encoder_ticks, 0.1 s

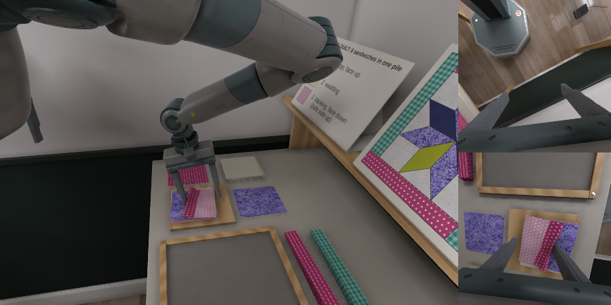R joints 69 41 -117 114 -129 72 -109, 445 -260 44, 5 -18 -98, -28 94 -19, 86. L joints 26 43 -34 128 55 -115 55, 443 277 193, 0 0 -100, 0 100 0, 128. Torso joints 858. Base. Camera -222 -438 598, 85 13 -51, 15 -99 1
2828,2517,717,3346,578,2870,810,86,2339,2534,1662,3502,2679,743,2669,128,858,0,0,2048

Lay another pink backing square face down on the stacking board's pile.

2820,2557,736,3334,622,2768,741,95,2339,2534,1662,3502,2679,743,2669,128,858,0,0,2048
